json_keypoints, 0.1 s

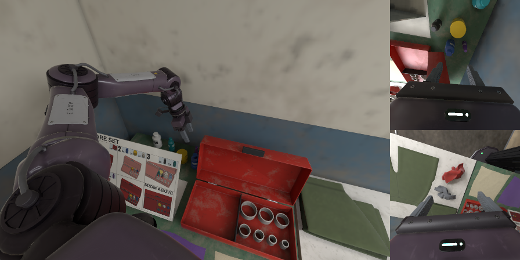R 319 -352 412, 0 0 -100, -71 71 0, 110. L 507 464 210, 16 -26 -95, 87 50 0, 60. Base. Head 43 43. Camera 115 57 767, 53 50 -68, 68 -73 0
{"right": {"points": [319.5, -351.8, 532.4, 365.5, -397.4, 412.3, 273.4, -305.7, 412.5]}, "left": {"points": [488.4, 495.6, 324.4, 541.8, 483.8, 210.4, 472.6, 443.9, 210.1]}, "base": [0.0, 0.0, 0.000], "head": [0.749, 0.750]}

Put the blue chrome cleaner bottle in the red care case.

{"right": {"points": [319.3, -351.7, 532.3, 365.3, -397.3, 412.2, 273.2, -305.6, 412.5]}, "left": {"points": [485.1, 489.3, 302.4, 539.7, 478.3, 188.4, 467.9, 436.9, 188.1]}, "head": [0.749, 0.752]}
